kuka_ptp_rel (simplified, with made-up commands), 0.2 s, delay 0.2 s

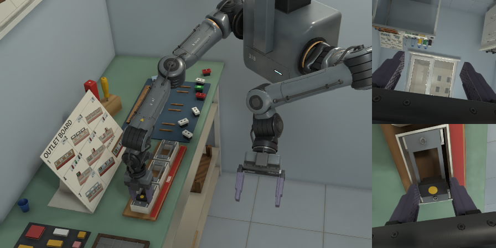R joints 76 -5 -113 29 -67 12 89, 607 -84 66, -1 0 -100, -63 78 1, 52. L joints 143 47 -147 129 -81 -39 -156, 511 431 420, 66 56 -50, -64 77 0, 94. Torso joints 603. Base. Camera 1136 1103 1403, -42 -66 -62, -81 58 -7

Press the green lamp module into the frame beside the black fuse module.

R: PTP_REL {A1 1.90, A2 2.40, A3 2.53, A4 4.95, A5 -1.85, A6 -2.14, A7 1.35}
L: PTP_REL {A1 0.12, A2 0.14, A3 -0.07, A4 0.06, A5 -0.02, A6 -0.03, A7 -0.15}
